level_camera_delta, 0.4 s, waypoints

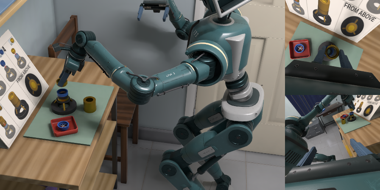R 64 867 1898, -22 38 -90, -95 11 28, 110. L -296 955 1490, -49 87 -2, -3 0 100, 43. Base. Camera 1090, 1 56 83, 100 -2 0

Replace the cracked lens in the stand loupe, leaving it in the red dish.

R500500500 L502516488500500500491 B500500500
